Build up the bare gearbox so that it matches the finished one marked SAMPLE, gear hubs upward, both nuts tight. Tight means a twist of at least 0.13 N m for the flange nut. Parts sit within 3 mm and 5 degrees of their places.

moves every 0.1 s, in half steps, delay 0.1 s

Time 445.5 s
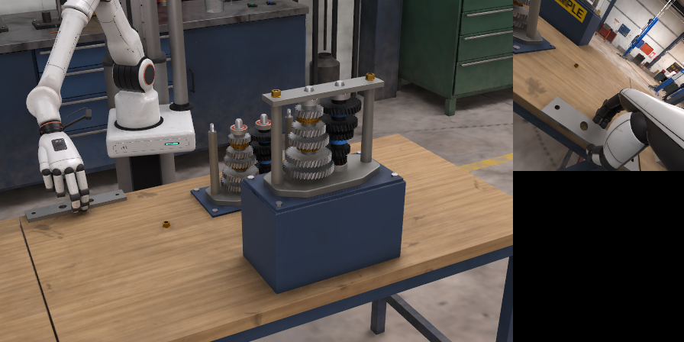C525 R369713660503600495546494411046t521534676i533601678m509601677r486557590l470556580e376584765

Rr500501496l500501497
Rr500501496l500500497
R500506503m499481494r500501496l500501497
hold
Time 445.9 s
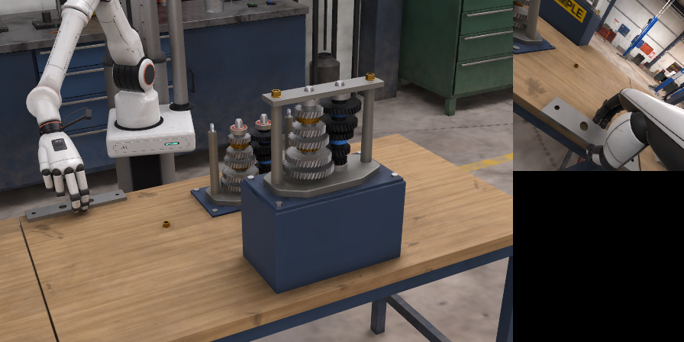C525 R369713660503600495545494411046t521534676i533601678m509601677r486558584l470557576e376584765

Rr500501497l500501497
R499504504
Rr500502498l500501498
hold
hold
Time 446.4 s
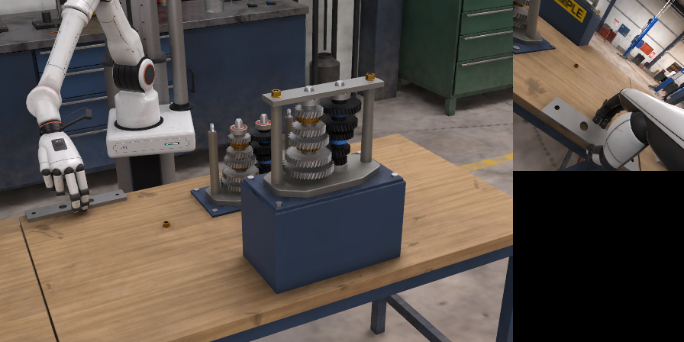C525 R369713660503600495545494411046t521534676i533601678m509601678r486560580l469559572e376584765

R499500501500500500500r499502499
hold
R500498503501498501500
R500494503
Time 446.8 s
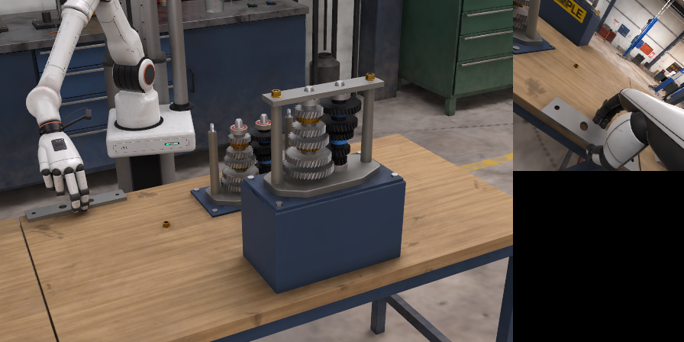C525 R369713660503600495546494411046t521534676i533601678m509601678r486561580l469559572e376584765

R500490503
R499488501
R500484497
R502484494
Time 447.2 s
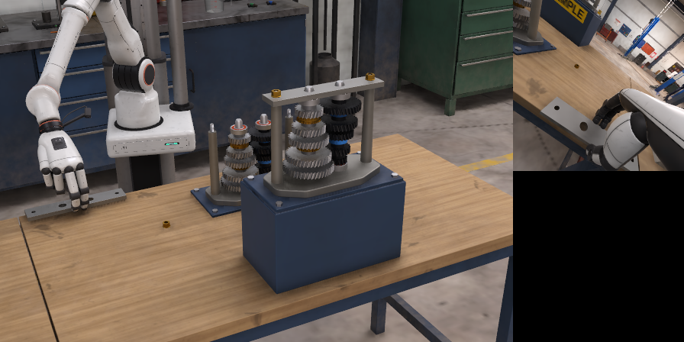C525 R369712660503600496546495411046t521533676i533600678m509600678r486561580l469559572e376584765

R506484490
R509484484
R512486481
R512488481
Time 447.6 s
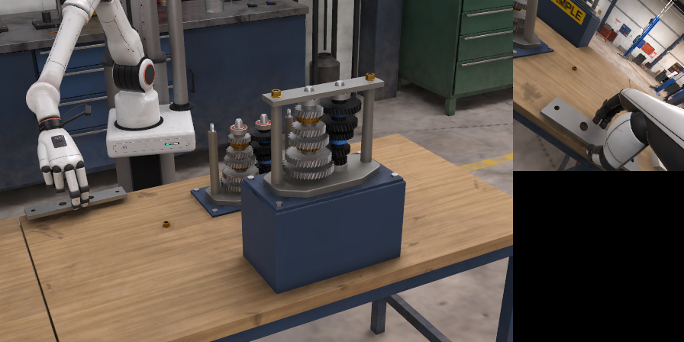C525 R370709657503600496546495411046t521533676i533600678m509600678r486561580l469559572e377584765

R510490482
R508492485
R505494491
hold
